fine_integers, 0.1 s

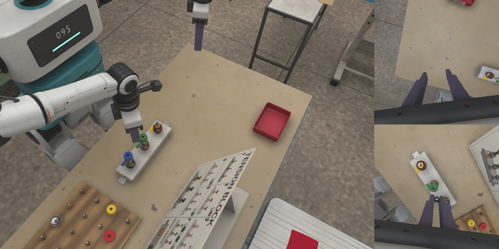R 406 -38 126, 0 1 -100, 80 -60 0, 13. L 374 352 219, 0 0 -100, 49 -87 0, 50. Base. Camera 801 -361 915, -30 48 -83, 82 58 3
40578,-3811,12579,-28051,-14083,-102,1346,37410,35167,21927,30389,7881,-11,5001,0,0,0

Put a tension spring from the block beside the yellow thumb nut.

40688,-7986,12569,-28092,-14110,-14,1032,37403,35150,21929,30400,7883,-8,5001,-27,-2,1
